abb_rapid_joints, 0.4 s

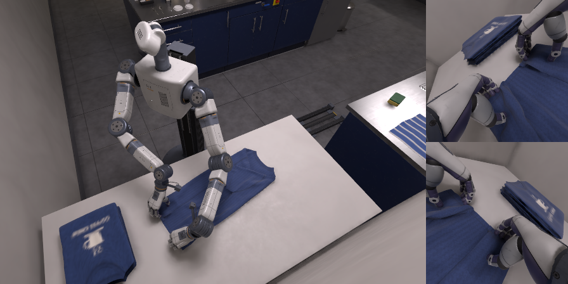R joints 69 -21 -98 55 36 -70 100, 548 252 21, 2 17 -98, 99 -11 0, 48, tips 15 15 124, 21 78 126, 4 78 125, -12 79 122, -28 80 109. L joints 39 38 -12 57 71 -80 -55, 614 400 19, -9 -10 -99, -71 71 0, 48, tips 15 -16 124, 21 -78 125, 4 -78 125, -13 -78 121, -28 -80 109. Torso joints 691. Base. Camera 790 669 1183, -52 -27 -81, -47 88 0
T_ROB_R: MoveAbsJ [69.3,-20.6,-98.4,55.4,35.7,-70.3,99.6], vmax, fine, tool0;
T_ROB_R: g_MoveTo 47.8;
T_ROB_R: Set_thumb [15.3,15.2,124.4];
T_ROB_R: Set_index [20.8,78.0,125.6];
T_ROB_R: Set_middle [4.3,77.9,124.9];
T_ROB_R: Set_ring [-12.2,78.7,121.5];
T_ROB_R: Set_little [-27.9,80.4,109.2];
T_ROB_L: MoveAbsJ [39.3,37.6,-12.2,57.0,71.4,-80.4,-54.7], vmax, fine, tool0;
T_ROB_L: g_MoveTo 47.6;
T_ROB_L: Set_thumb [14.7,-15.6,124.4];
T_ROB_L: Set_index [21.1,-78.1,125.4];
T_ROB_L: Set_middle [3.8,-78.2,125.4];
T_ROB_L: Set_ring [-12.7,-78.3,121.4];
T_ROB_L: Set_little [-27.9,-80.2,109.4];
Set_torso [691.1];
Set_base [0.0,0.0,0.0];

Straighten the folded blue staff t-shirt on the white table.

T_ROB_R: MoveAbsJ [68.8,-21.0,-98.6,54.4,35.5,-69.8,99.5], vmax, fine, tool0;
T_ROB_R: g_MoveTo 39.6;
T_ROB_R: Set_thumb [15.0,23.3,123.3];
T_ROB_R: Set_index [20.8,74.0,124.6];
T_ROB_R: Set_middle [4.3,77.7,125.2];
T_ROB_R: Set_ring [-12.2,72.7,121.5];
T_ROB_R: Set_little [-27.9,74.3,109.1];
T_ROB_L: MoveAbsJ [39.4,37.4,-12.3,55.8,71.5,-80.4,-55.3], vmax, fine, tool0;
T_ROB_L: g_MoveTo 38.1;
T_ROB_L: Set_thumb [15.5,-24.5,123.4];
T_ROB_L: Set_index [21.1,-74.1,125.4];
T_ROB_L: Set_middle [3.7,-76.0,125.1];
T_ROB_L: Set_ring [-12.7,-72.3,121.4];
T_ROB_L: Set_little [-27.9,-74.2,109.4];
